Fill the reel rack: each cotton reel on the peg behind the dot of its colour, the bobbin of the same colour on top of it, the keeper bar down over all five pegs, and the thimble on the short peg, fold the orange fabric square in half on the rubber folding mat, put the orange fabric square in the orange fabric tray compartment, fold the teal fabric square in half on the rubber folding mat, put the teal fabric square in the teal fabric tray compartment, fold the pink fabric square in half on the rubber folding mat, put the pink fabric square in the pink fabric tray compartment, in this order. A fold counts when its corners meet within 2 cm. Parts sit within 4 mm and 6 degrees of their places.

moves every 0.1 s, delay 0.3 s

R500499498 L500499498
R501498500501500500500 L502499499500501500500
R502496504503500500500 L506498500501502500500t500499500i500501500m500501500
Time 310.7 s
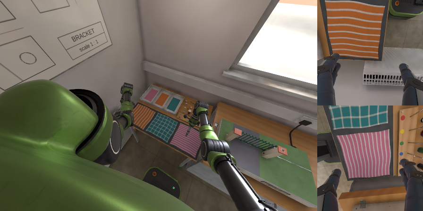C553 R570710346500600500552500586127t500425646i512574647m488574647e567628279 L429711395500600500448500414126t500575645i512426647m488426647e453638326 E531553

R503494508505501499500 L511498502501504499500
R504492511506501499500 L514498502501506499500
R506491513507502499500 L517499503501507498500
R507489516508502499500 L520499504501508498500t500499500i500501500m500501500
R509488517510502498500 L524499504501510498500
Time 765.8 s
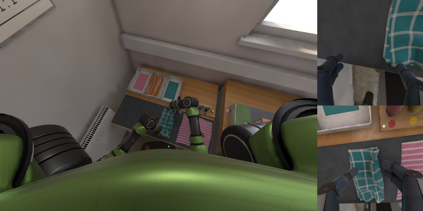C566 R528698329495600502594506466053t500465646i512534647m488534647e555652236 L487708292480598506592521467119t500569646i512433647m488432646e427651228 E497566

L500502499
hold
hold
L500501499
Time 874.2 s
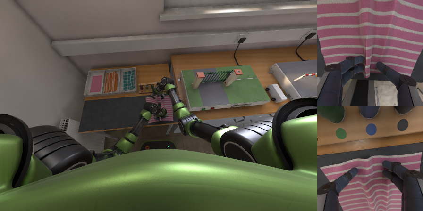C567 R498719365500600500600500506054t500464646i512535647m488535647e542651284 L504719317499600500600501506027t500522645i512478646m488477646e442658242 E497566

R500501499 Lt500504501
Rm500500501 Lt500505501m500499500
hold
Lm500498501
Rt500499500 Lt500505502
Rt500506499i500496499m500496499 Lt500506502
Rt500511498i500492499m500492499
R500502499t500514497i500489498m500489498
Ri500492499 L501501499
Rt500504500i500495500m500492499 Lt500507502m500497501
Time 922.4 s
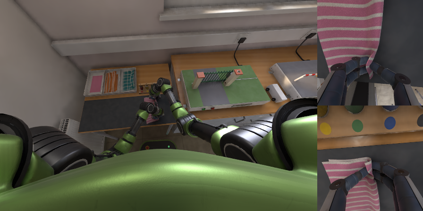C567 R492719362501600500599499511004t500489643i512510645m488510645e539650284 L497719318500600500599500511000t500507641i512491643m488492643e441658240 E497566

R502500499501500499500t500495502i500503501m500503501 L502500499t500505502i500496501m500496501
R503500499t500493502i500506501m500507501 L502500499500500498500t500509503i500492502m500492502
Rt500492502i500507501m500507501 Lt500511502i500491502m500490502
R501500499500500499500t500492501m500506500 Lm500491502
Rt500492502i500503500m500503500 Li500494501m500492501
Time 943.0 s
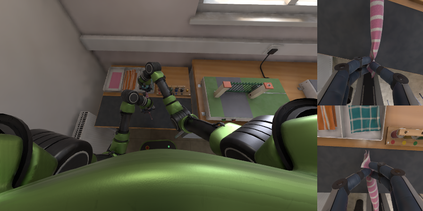C567 R467680359504600500599497516000t500493643i512505645m488506645e527644289 L474680316502600500599498516000t500507643i512494645m488494645e440656234 E497566

B506506510
B514512521
B525523536
B534532549
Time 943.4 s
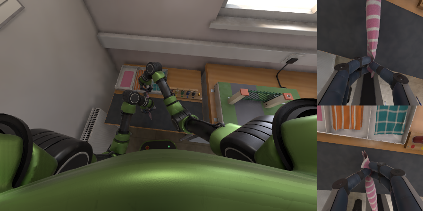C567 R479677361503600500599497511000t500493643i512505645m488506645e534643289 L483677317502600500599498511000t500507643i512494645m488494645e444654238 E497566

B541539558
B543542562
B543542562
B539538559
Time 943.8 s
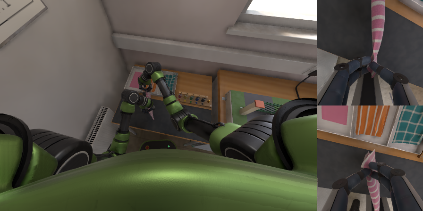C566 R465678370503600500599497517000t500493643i512505645m488506645e524643302 L472678327502600500599499517000t500507643i512494645m488494645e438655245 E497566

B534533551
B526525539
B517515524
B506506510
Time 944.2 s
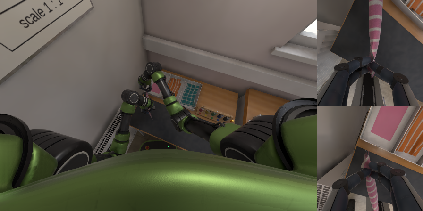C566 R470676365503600500599497515000t500493643i512505645m488506645e529641295 L477676321502600500599498516000t500507643i512494645m488494645e442652239 E497566

L504499498501500501500
L504498497
hold
hold
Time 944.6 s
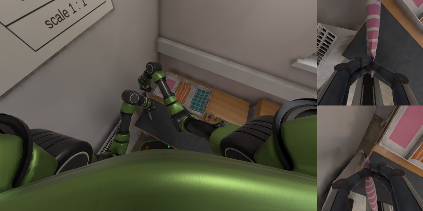C566 R480677360503600500599497512000t500493643i512505645m488506645e537641287 L485677316502600500599498512000t500507643i512494645m488494645e447653236 E497566

hold
hold
hold
hold
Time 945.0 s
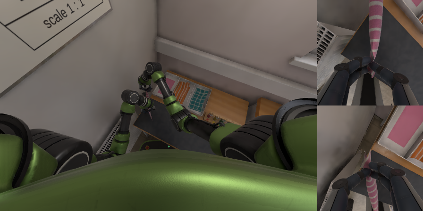C567 R478679362503600500599497511000t500493643i512505645m488506645e534643290 L483679319501600500599499512000t500507643i512494645m488494645e444655239 E497566

hold
hold
hold
hold
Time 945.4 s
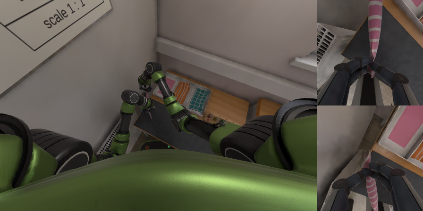C566 R478678361503600500599497511000t500493643i512505645m488506645e533643289 L482678317501600500599499511000t500507643i512494645m488494645e443655238 E497566

hold
hold
hold
hold
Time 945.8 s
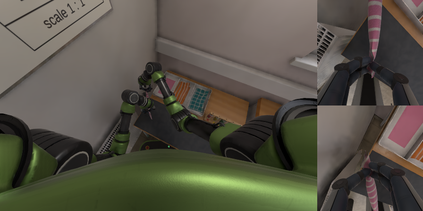C566 R478678362503600500599497511000t500493643i512505645m488506645e533643289 L482678318501600500599499511000t500507643i512494645m488494645e443655238 E497566

hold
hold
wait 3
R502499502 L501499502
R504499506501501501500 L502499506500501501500
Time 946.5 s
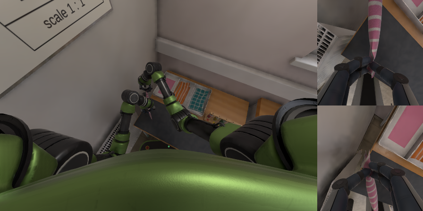C566 R478678362503600500599497511000t500493643i512505645m488506645e533643289 L482678318501600500599499511000t500507643i512494645m488494645e443655238 E497566

R506498512501502501500 L503499512501502501500
R508498516502503501500 L503499516501503502500
R511498522503504502500 L504498522502505502500
R513498525504506503500 L504498525502506503500
R516498529505507504500 L504497529502508504500
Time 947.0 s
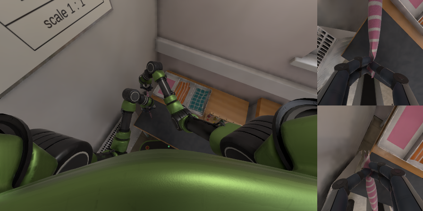C566 R479678365502600501600498509000t500493643i512505645m488506645e534642291 L483678322500600501600500509000t500507643i512494645m488494645e444655242 E497566

R518498530506508504500 L504497531502509504500
R519498531506509504500 L503497533503510505500
R519497531506510505500 L503498533503510505500
R519497531507511505500 L503498533504511505500
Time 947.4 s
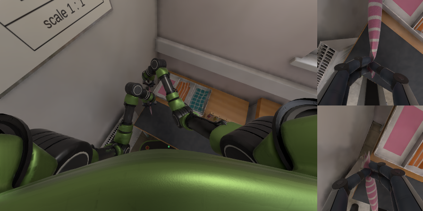C566 R484678375498600507600502501000t500493643i512505645m488506646e536641294 L484678332496600503600504500000t500507643i512494645m488494645e447654253 E497566

R519498531507511505500 L503498533504511505500
R520498531507511505500 L502498534504511505500
R519498531508510505500 L502498534503511506500
R519499530508511505500 L501499534503511506500
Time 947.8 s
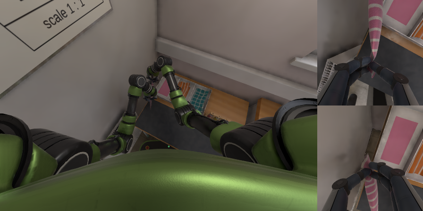C566 R491677387494599514599508488000t500493643i512505645m488506646e539640296 L485677344491599508599510487000t500507643i512494645m488494645e451652264 E497566

R518501529507510505500 L501499534503511506500
R518501529507510505500 L502501534503511505500
R517502529507510504500 L502502535503511505500
R516503530506509504500 L502503535503510504500
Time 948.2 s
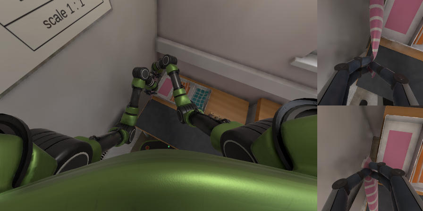C566 R498677399490597524596516476000t500493643i512505645m488506646e542640298 L485677357485598513595518474000t500507643i512494645m488494645e454649276 E497566

R514504530505508504500 L502503535503509504500
R514504530505507504500 L503503534503508503500
R513504529505506503500 L504503534503506503500
R511503529 L505503532502504502500
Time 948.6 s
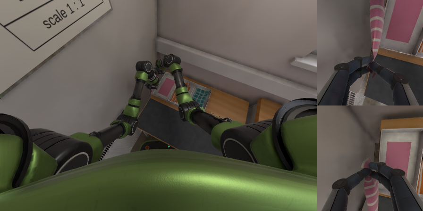C566 R503678408488594531592522468000t500493643i512505645m488506646e543638300 L486678368482597518591523464000t500507643i512494645m488494645e456645283 E497566

R509502528 L506503529
R507502524501501500500 L506502525
R505502520 L505502521
R504501515 L504501516
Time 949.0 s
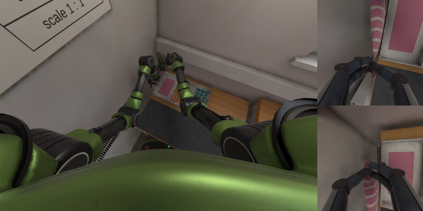C566 R507680419487592536589526463000t500493643i512505645m488506646e544634306 L487679380480596521587527459000t500507643i512494645m488494645e459639293 E497566

R503499511 L503501511
R502499505 L502500505
hold
hold
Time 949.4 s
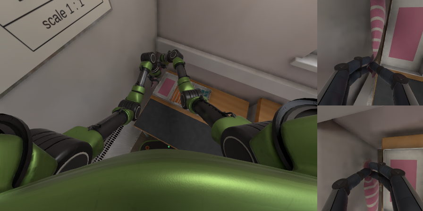C566 R509681427488592536589526463000t500493643i512505645m488506646e544628313 L489681388480596521587527459000t500507643i512494645m488494645e461633300 E497566

hold
hold
hold
hold
hold
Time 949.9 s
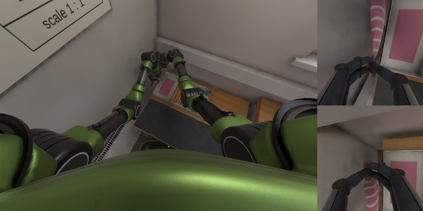C566 R509681428488592536589526463000t500493643i512505645m488506646e545626315 L489681389480596522587527459000t500507643i512494645m488494645e461632301 E497566

R500500498 L500501499
R501502498 L501503499
R502505498 L503505498
R504507498 L505507498
R505508497 L506510497
R507510496 L507511496
R510511494 L509512495
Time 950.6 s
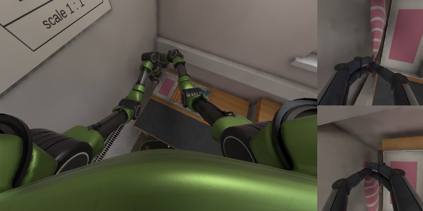C566 R510682428488592536589526463000t500493643i512505645m488506646e545626315 L490682389480596522587527459000t500507643i512494645m488494645e462632301 E497566

R512512493 L511512493
R514511492 L513511492
R515510491 L515510491
R516508491 L516508491500500499500
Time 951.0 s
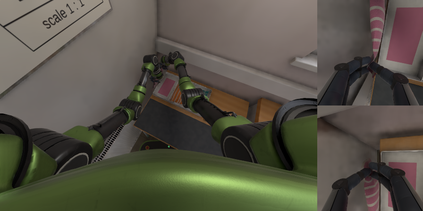C566 R513686427488592536589526463000t500493643i512505645m488506646e546628314 L493686388480596521587527459000t500507643i512494645m488494645e463633300 E497566

R516508490499500499500 L515508491
R516507490498501498500 L515508491499500498500
R515508490497501497500 L515509491498500497500
R514510491497501497500 L514508492498501496500
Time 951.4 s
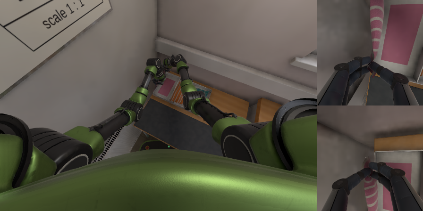C566 R518690424488592536589526463000t500493643i512505645m488506646e549630311 L498690385480596521587527459000t500507643i512494645m488494645e465634299 E497566

R514510491497501497500 L514508492498501496500
R514510491497501496500 L513510492498501496500
R514510492497501496500 L513510492497500495500
R513510492496502496500 L513511492497500495500
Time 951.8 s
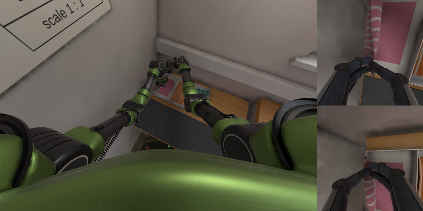C566 R524694421491594533589523461000t500493643i512505645m488506646e550632310 L504694383484597519588523458000t500507643i512494645m488494645e466634298 E497566

R513511492496502496500 L513511492497500495500
R512511492496501495500 L512512492497501495500
R513512492496501495500 L512512492497501495500
R512512492496501496500 L511512493498501495500
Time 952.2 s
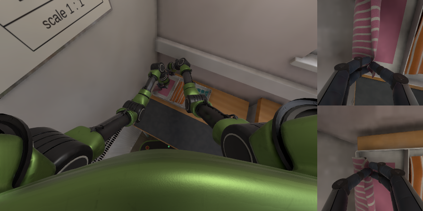C566 R529698418496596529590517459000t500493643i512505645m488506646e551632309 L509698380489598516589517457000t500507643i512494645m488494645e467633298 E497566

R512512492496502496500 L511512492498500495500
R512512492497501496500 L511512492498500495500
R511513493497501496500 L511513493497500495500
R510512494497501497500 L509513494498501496500
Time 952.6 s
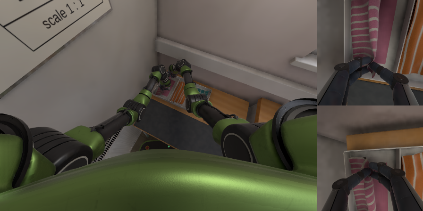C566 R534703416501597525590510457000t500493643i512505645m488506646e552632309 L514702378495599513589510455000t500507643i512494645m488494645e468632299 E497566

R508511494498501497500 L507512495498501497500
R506510495 L505511495499500498500
R504509495499501498500 L504509496499500498500
R503507497 L502507496
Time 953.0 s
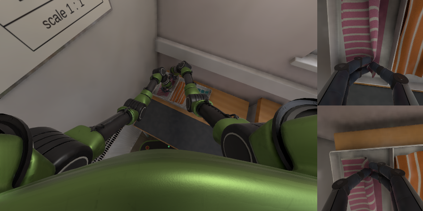C566 R537707414505598521589505455000t500493643i512505645m488506646e553632310 L517707376500600510589505455000t500507643i512494645m488494645e469631300 E497566

R501504498 L501505497
R500503498 L501502498500500499500
hold
L500499499
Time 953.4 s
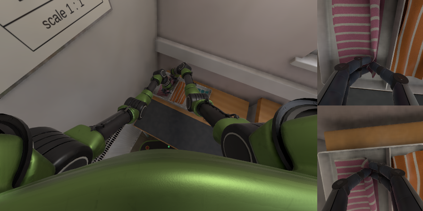C566 R539711413508598520589502454000t500493643i512505645m488506646e553631311 L519711374502600508589502455000t500507643i512494645m488494645e469630301 E497566

L499499499
hold
hold
hold
hold
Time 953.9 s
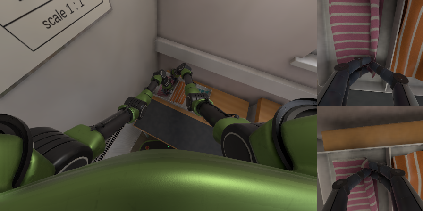C566 R540712413508598519589502454000t500493643i512505645m488506646e553631311 L519712374502600508589501455000t500507643i512494645m488494645e470629302 E497566

L498498498
hold
hold
hold
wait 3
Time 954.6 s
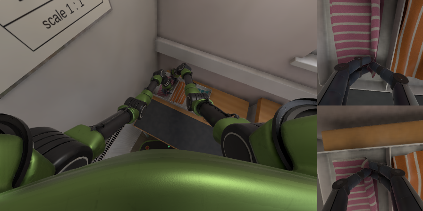C566 R540712413508598519589502454000t500493643i512505645m488506646e553631311 L519711374502600508589501455000t500507643i512494645m488494645e469630301 E497566

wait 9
R500498499t500507497i500494497m500494497 Lt500494497i500505498m500504498
R500497499t500501499i500500499m500499499 L499498499t500499500i500500499m500499500
R500496498t500492502i500508501m500507501 L500497498t500508502i500493501m500492501
R500495498m500507501 L500495498t500509503i500492502m500492502
R501493497t500487502i500512501m500512501 L501493497t500513503i500488502m500489502
R502491497t500494501i500506501m500506501 L502491497t500506501i500494501m500494501
R503488496t500494500i500507500m500507500 L503489496t500506500i500494500m500494500
R504486497t500496500 L504487495t500503500m500497500
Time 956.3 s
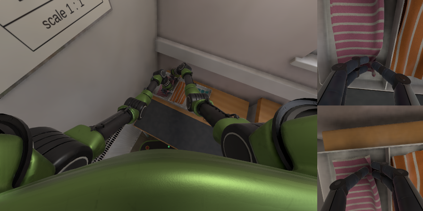C566 R540711413508598519589502454012t500485645i512513646m488513646e553632310 L519710374502600508589501455012t500516646i512486647m488486646e469630301 E497566

R503483496i500504500m500504500 L502484496t500503500i500496500m500496500
R500481495t500496500i500504500m500504500 L500482496t500503500i500496500m500496500
R496479496t500492500i500508500m500508500 L496481497t500508500i500492500m500492500
R493479498t500496500i500504500m500504500 L494481498t500503500i500497500m500497500
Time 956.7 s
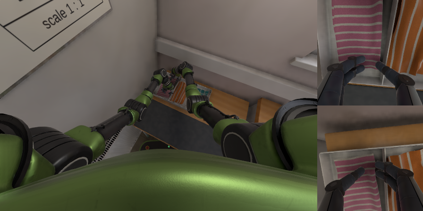C566 R541707412508598519589502454024t500479645i512519646m488519646e553633308 L521707373503600508589501455023t500521646i512481647m488481647e469632299 E497566

R491482499t500490500i500511500m500511500 L491481500t500510500i500490500m500491500
R490484500t500496500i500504500m500504500 L490483500t500503500i500497500m500497500
R490488499t500489500i500511500m500511500 L491487500t500510500i500489500m500489500
R493491499t500486500i500514500m500514500 L493491498t500515500i500485500m500484500
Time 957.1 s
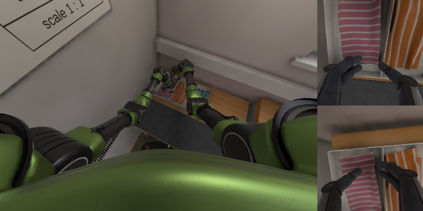C566 R540699411508598520589502454038t500472645i512527646m488527647e553635306 L519699373503600508589501455036t500527646i512474647m488474647e468634297 E497566

R496494498i500513500m500513500
hold
L499499499
R499499499
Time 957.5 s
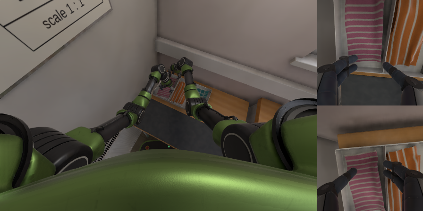C566 R537696411508598519589502454067t500457646i512541647m488541647e552635306 L517696373503600508589501455066t500542646i512459647m488459647e466635296 E497566

hold
hold
L499499499
hold
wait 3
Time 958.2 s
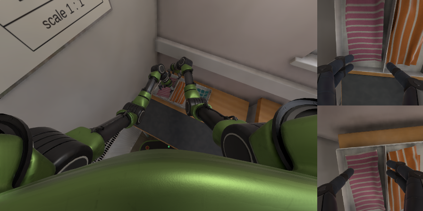C566 R537696411508598519589502454072t500455645i512544646m488544647e552635306 L517696373502600508589501455072t500545646i512456647m488456647e466635296 E497566

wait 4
R499497495t500499500i500501500m500501500 L498497496t500501500i500499500
R498494490t500497500i500503500m500503500 L496494493t500503500i500497500m500497500
R496490484 L494491489
R495486478t500496500i500504500m500504500 L492489486t500504500i500495500m500496500
R495484472499499500500t500496500i500505500m500505500 L490486482500499500500t500504500i500495500m500496500
R495482467t500496500 L488483479500498500500t500504500i500495500m500496500
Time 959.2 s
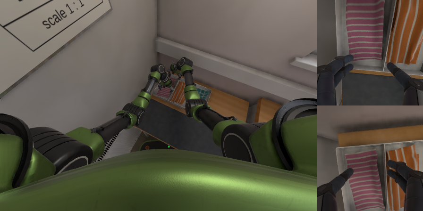C566 R537695409508598519589502454075t500453645i512545646m488545647e552636304 L516695372503600508589501455075t500547646i512455647m488454647e466636295 E497566

R496482462498498500500t500493500i500507500m500507500 L486483475499497500500t500507500i500493500m500493500
R496482458497497500500t500496500i500504500m500504500 L485483473499496501500t500505500i500495500m500495500
R497484455497497501500t500490500i500510500m500510500 L484484472498495501500t500509500i500491500m500490500
R498486454497496501500t500496500i500504500m500504500 L483486471498494500500t500505500i500495500m500495500
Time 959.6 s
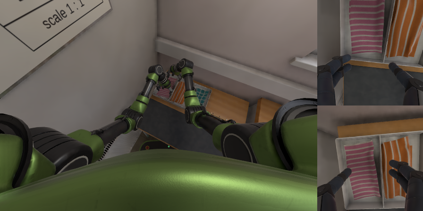C566 R535689398508598519590502456087t500448646i512551647m488551647e552643293 L512689365503600508590501456087t500552646i512448647m488449647e462642287 E497566

R499489453496496501500t500489500i500510500m500511500 L482488470498493500500t500510499i500490499m500490499
R500490454496495501500t500496500i500504500m500504500 L482490469498492500500t500505499i500495499m500495499
R501492454495495501500t500489500i500511500m500511500 L482491469498492500500t500511500i500490500m500489500
R501493453495495501500t500496500i500505500m500505500 L482493469498492500500t500504500i500496500m500496500
